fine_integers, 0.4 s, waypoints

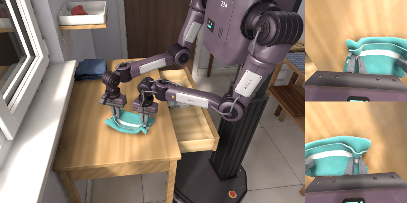R 532 -119 794, -2 7 -100, 83 -56 -6, 12. L 411 -35 795, 8 2 -100, 83 -56 6, 8. Base. Camera 587 738 1577, -21 -74 -64, -96 27 0
53206,-11904,79443,-27065,-14429,-274,1200,41052,-3549,79499,27519,14633,1189,757,0,0,0

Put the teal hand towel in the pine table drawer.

51770,-12159,83354,-26981,-13564,-237,623,39937,-3225,83532,27618,13856,1724,464,-4,-17,0
